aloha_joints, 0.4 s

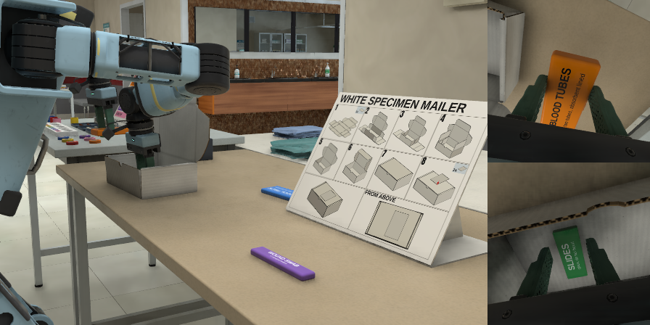R joints 109 14 -106 115 71 -78 -76, 371 -7 35, 11 1 -99, 0 100 0, 43. L joints 127 63 -105 141 -97 82 -98, 357 248 142, 12 1 -99, -7 100 0, 53. Torso joints 425. Base. Camera -215 -1356 331, 54 82 -17, 83 -55 0
[2.214, 1.103, -1.841, 2.454, -1.694, 1.426, -1.714, 0.48, 1.904, 0.246, -1.846, 2.002, 1.247, -1.362, -1.327, 0.39, 0.425, 0.000, 0.000, 0.000]

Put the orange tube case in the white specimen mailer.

[2.214, 1.102, -1.840, 2.454, -1.694, 1.427, -1.712, 0.44, 2.004, 0.305, -1.741, 2.106, 1.384, -1.450, -1.298, 0.43, 0.425, 0.000, 0.000, 0.000]
